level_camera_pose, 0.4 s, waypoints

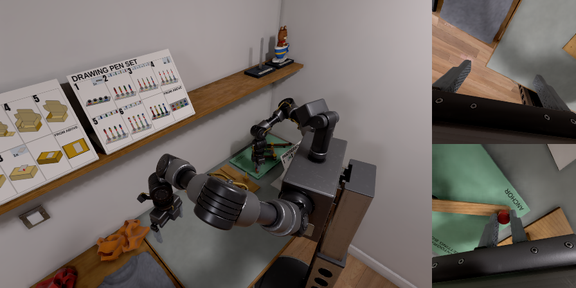R 237 1138 1248, 0 100 0, 29 0 -96, 20. L -198 771 545, 0 100 0, 49 0 87, 110. Base. Camera 1201, -2 59 80, 100 4 0
R559785562500600500529500404020 L451693386500600500549500587110 B500500500

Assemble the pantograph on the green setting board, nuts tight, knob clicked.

R559785562501600500529500404000
